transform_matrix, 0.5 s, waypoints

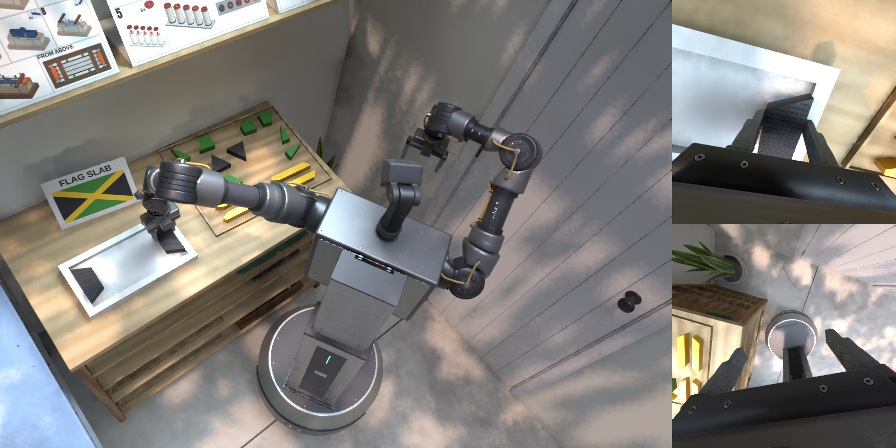R 456 -26 274, 0 0 -100, 0 -100 0, 110. L -53 659 47, 0 0 -100, 88 -48 -1, 54. Base. Camera -751 63 1574, 54 5 -84, 35 -92 17
right matrix: 1.000 0.000 0.000 0.456 0.000 -1.000 0.000 -0.026 0.000 0.000 -1.000 0.274; gripper: 0.110
left matrix: 0.479 0.878 -0.005 -0.053 0.878 -0.479 0.003 0.659 0.001 -0.006 -1.000 0.047; gripper: 0.054
base: 0.000 0.000 0.000

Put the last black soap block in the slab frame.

left matrix: 0.479 0.878 -0.004 -0.053 0.878 -0.479 0.002 0.659 -0.001 -0.005 -1.000 0.048; gripper: 0.064
